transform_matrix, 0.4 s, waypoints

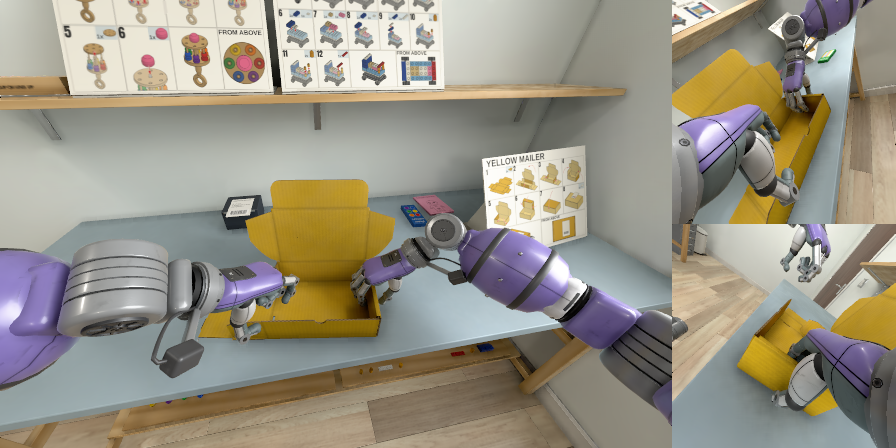R 505 -125 33, 1 14 -99, 4 99 14, 31, tips 15 24 124, 21 69 125, 4 70 125, -13 70 121. L 422 77 129, 6 -7 -100, -72 69 -9, 30, tips 16 -16 107, 16 -78 108, 6 -44 74, -10 -40 66. Base. Head -6 35. Camera 193 -9 478, 81 -8 -58, -10 -100 0
right matrix: -0.999 0.037 0.006 0.505 0.037 0.990 0.139 -0.125 -0.001 0.139 -0.990 0.033; gripper: 0.031; thumb: 0.015 0.024 0.124; index: 0.021 0.069 0.125; middle: 0.004 0.070 0.125; ring: -0.013 0.070 0.121
left matrix: -0.695 -0.716 0.064 0.422 -0.719 0.692 -0.066 0.077 0.003 -0.091 -0.996 0.129; gripper: 0.030; thumb: 0.016 -0.016 0.107; index: 0.016 -0.078 0.108; middle: 0.006 -0.044 0.074; ring: -0.010 -0.040 0.066
base: 0.000 0.000 0.000
head: -0.098 0.619

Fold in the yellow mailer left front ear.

right matrix: -0.999 0.037 0.006 0.504 0.037 0.990 0.138 -0.125 -0.001 0.139 -0.990 0.061; gripper: 0.033; thumb: 0.015 0.022 0.124; index: 0.021 0.070 0.125; ring: -0.013 0.071 0.121
left matrix: -0.694 -0.717 0.063 0.423 -0.720 0.692 -0.064 0.077 0.002 -0.090 -0.996 0.128; middle: 0.006 -0.044 0.075
